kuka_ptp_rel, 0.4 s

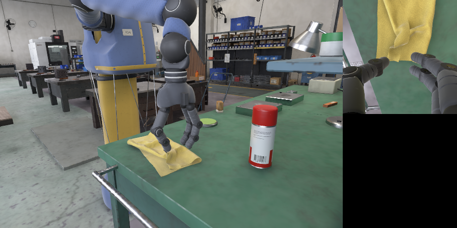R joints 92 29 -115 47 -73 18 33, 999 -432 926, -1 1 -100, 21 98 1, 43, tips 0 -33 177, 15 32 178, -15 32 178. Torso joints 788. Camera 1411 -821 1175, -72 64 -28, 67 74 -3

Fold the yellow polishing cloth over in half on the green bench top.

PTP_REL {A1 -0.14, A2 -0.30, A3 -0.03, A4 -0.87, A5 0.22, A6 0.00, A7 -0.12}
